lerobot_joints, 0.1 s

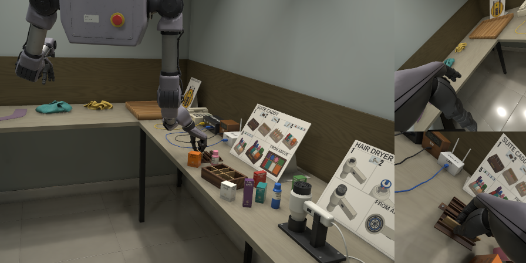R joints -2 1 63 -42 -55 93, 387 -374 42, 0 0 -100, 35 -94 0, 1, tips 15 38 125, 21 55 126, 5 55 126, -11 40 66, -27 38 59. L joints 23 23 87 24 -73 -1, 593 425 327, 0 0 -100, -100 0 0, 96, tips 15 12 123, 26 -105 124, 5 -106 125, -16 -106 122, -40 -102 103. Torso joints 678. Base. Camera -1449 -273 668, 96 -5 -28, -4 -100 5
{"right_j1.pos": -1.6, "right_j2.pos": 1.4, "right_j3.pos": 62.6, "right_j4.pos": -41.8, "right_j5.pos": -54.7, "right_j6.pos": 93.0, "right_grip.pos": 1, "right_thumb_x.pos": 15.0, "right_thumb_y.pos": 38.4, "right_thumb_z.pos": 125.4, "right_index_x.pos": 21.1, "right_index_y.pos": 54.8, "right_index_z.pos": 126.4, "right_middle_x.pos": 5.0, "right_middle_y.pos": 54.7, "right_middle_z.pos": 126.2, "right_ring_x.pos": -11.3, "right_ring_y.pos": 40.4, "right_ring_z.pos": 65.8, "right_little_x.pos": -27.1, "right_little_y.pos": 37.7, "right_little_z.pos": 59.0, "left_j1.pos": 22.8, "left_j2.pos": 23.4, "left_j3.pos": 87.5, "left_j4.pos": 23.7, "left_j5.pos": -73.4, "left_j6.pos": -1.0, "left_grip.pos": 100, "left_thumb_x.pos": 15.0, "left_thumb_y.pos": 12.0, "left_thumb_z.pos": 123.1, "left_index_x.pos": 25.9, "left_index_y.pos": -105.4, "left_index_z.pos": 124.4, "left_middle_x.pos": 5.0, "left_middle_y.pos": -106.2, "left_middle_z.pos": 125.3, "left_ring_x.pos": -16.1, "left_ring_y.pos": -106.3, "left_ring_z.pos": 121.7, "left_little_x.pos": -39.7, "left_little_y.pos": -102.0, "left_little_z.pos": 103.2, "t1.pos": 677.8, "forward.pos": 0.0, "left.pos": 0.0, "turn_left.pos": 0.0}

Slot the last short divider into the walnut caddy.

{"right_j1.pos": -2.3, "right_j2.pos": 1.4, "right_j3.pos": 65.1, "right_j4.pos": -41.0, "right_j5.pos": -56.1, "right_j6.pos": 91.5, "right_grip.pos": 0, "right_thumb_x.pos": 17.0, "right_thumb_y.pos": 54.4, "right_thumb_z.pos": 119.4, "right_index_x.pos": 20.1, "right_index_y.pos": 46.8, "right_index_z.pos": 122.4, "right_middle_x.pos": 5.0, "right_middle_y.pos": 48.7, "right_middle_z.pos": 122.2, "right_ring_x.pos": -11.6, "right_ring_y.pos": 40.8, "right_ring_z.pos": 65.6, "right_little_x.pos": -27.4, "right_little_y.pos": 37.8, "right_little_z.pos": 58.8, "left_j1.pos": 22.8, "left_j2.pos": 23.4, "left_j3.pos": 87.5, "left_j4.pos": 23.7, "left_j5.pos": -73.4, "left_j6.pos": -1.0, "left_grip.pos": 100, "left_thumb_x.pos": 15.0, "left_thumb_y.pos": 12.0, "left_thumb_z.pos": 123.1, "left_index_x.pos": 25.9, "left_index_y.pos": -105.4, "left_index_z.pos": 124.4, "left_middle_x.pos": 5.0, "left_middle_y.pos": -106.2, "left_middle_z.pos": 125.3, "left_ring_x.pos": -16.1, "left_ring_y.pos": -106.3, "left_ring_z.pos": 121.7, "left_little_x.pos": -39.7, "left_little_y.pos": -102.0, "left_little_z.pos": 103.2, "t1.pos": 677.8, "forward.pos": -0.1, "left.pos": 0.0, "turn_left.pos": 0.0}
